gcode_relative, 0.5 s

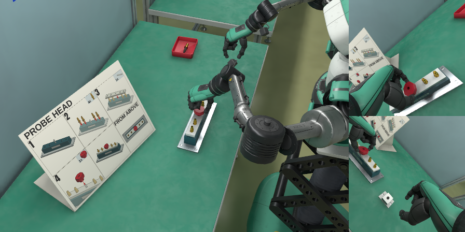R 467 -140 142, 0 0 -100, 94 34 0, 19, tips 15 23 124, 15 71 126, 6 43 74, -10 41 66, -21 39 59. L 501 149 88, 0 0 -100, -100 -8 0, 21, tips 16 -22 124, 17 -70 125, 6 -45 69, -10 -41 62, -22 -41 56. Base. Camera 203 1074 1036, 28 -64 -71, -92 -40 0

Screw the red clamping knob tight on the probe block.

T1 G91 G1 X0.0 Y0.0 Z0.0 A0.0 B0.0 C0.0 S18.3
T2 G91 G1 X0.0 Y0.0 Z0.0 A0.0 B0.0 C0.0 S0.0
T2 M100 (thumb) -5.2 -5.2 1.3
T2 M100 (index) 6.8 5.1 0.5
